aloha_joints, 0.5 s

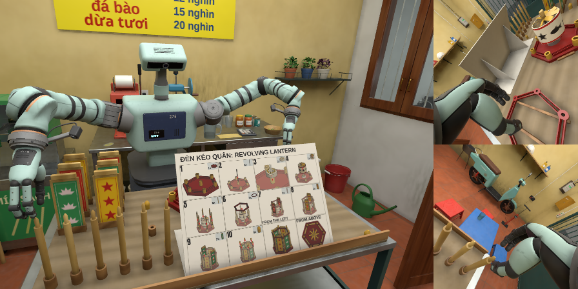R joints 105 69 -90 65 -111 74 -168, 655 -376 216, 0 0 -100, 98 -21 0, 32, tips 13 17 104, 18 61 105, 4 62 105. L joints 47 117 -40 108 148 -61 -13, 420 411 186, 0 0 -100, -82 57 0, 40, tips 13 -13 104, 18 -66 105, 4 -66 105. Torso joints 264. Base. Camera 1193 -221 510, -87 37 -33, 39 92 3
[0.814, 2.042, -0.693, 1.885, 2.577, -1.057, -0.222, 0.50, 0.013, -0.013, 0.104, 0.018, -0.066, 0.105, 0.004, -0.066, 0.105, 1.835, 1.204, -1.567, 1.134, -1.943, 1.289, -2.926, 0.39, 0.013, 0.017, 0.104, 0.018, 0.061, 0.105, 0.004, 0.062, 0.105, 0.264, 0.000, 0.000, 0.000]

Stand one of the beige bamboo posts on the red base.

[0.814, 2.041, -0.692, 1.885, 2.575, -1.057, -0.220, 0.50, 0.013, -0.013, 0.104, 0.018, -0.066, 0.105, 0.004, -0.067, 0.105, 1.814, 1.209, -1.565, 1.153, -1.949, 1.264, -2.899, 0.37, 0.013, 0.020, 0.104, 0.017, 0.059, 0.105, 0.004, 0.062, 0.105, 0.264, 0.000, 0.000, 0.000]
